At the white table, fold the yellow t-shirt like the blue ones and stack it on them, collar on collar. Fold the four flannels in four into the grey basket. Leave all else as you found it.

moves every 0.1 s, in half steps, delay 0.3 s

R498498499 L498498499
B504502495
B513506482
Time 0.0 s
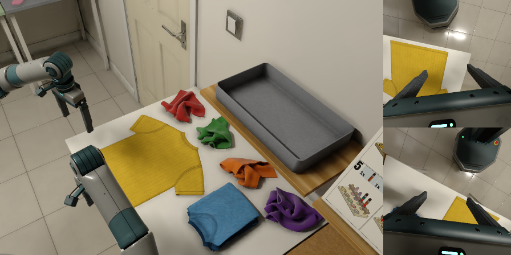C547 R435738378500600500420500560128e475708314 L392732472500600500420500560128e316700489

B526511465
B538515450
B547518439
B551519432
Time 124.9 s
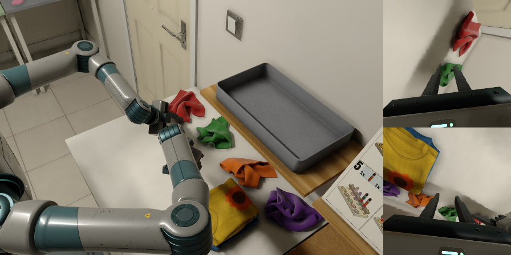C547 R501746434521592533416500554050e497665329 L490755490553571547513439578039e397689520

R506504492502492499500 L538516494534522503500e536500463
R505502495 L536518496534520503497
R505502495501494498500 L536516496532520502500
R505502495501494498500 L536516496530518502500
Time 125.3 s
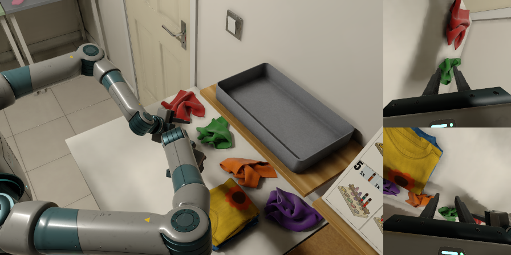C547 R503747432520591535414500551050e497666326 L496757489558562553525425561036e403690514

R505502495 L534516497526516503500
R503502495502496499500 L531516498524516504500
R503502497502496499500 L528514497521514503500
L523510500519512501503
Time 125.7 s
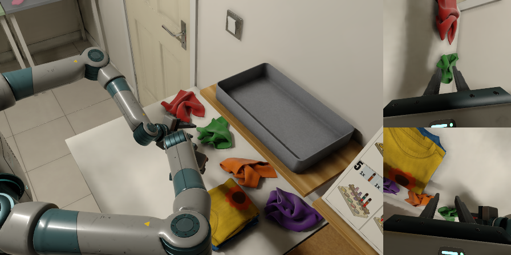C547 R505748431520591537412500547050e497667324 L503761488563552557532415542035e408690508

L516506498513508501500
L506502500506504500496
R498498499
hold
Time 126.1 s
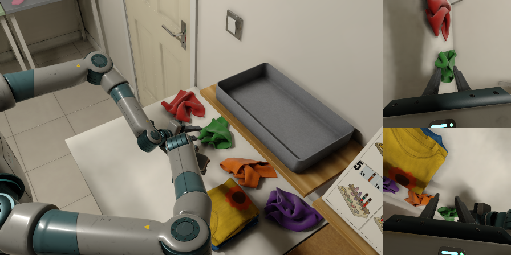C547 R505749431519591538411500546050e497668323 L508763488566547558536412531037e411692504

hold
hold
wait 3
R497498503 L497498503
L495498503
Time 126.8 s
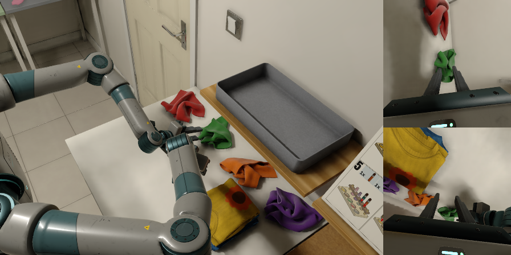C547 R505749431519591538411500546050e497668323 L508763488566547558536412531034e411692504

hold
R496496501
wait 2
L503500505
L508502508
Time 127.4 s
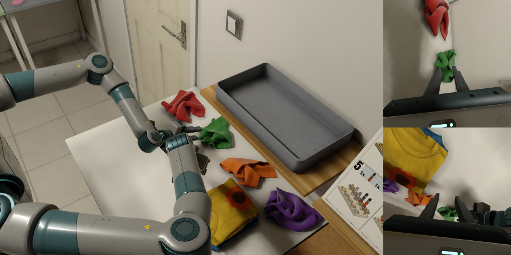C547 R505749431519591538411500546050e497668323 L507763488567547558536412531034e411692504

L516506512
L518508514
L521508517e506508490
L524506519499500498500e506504490
L526504520
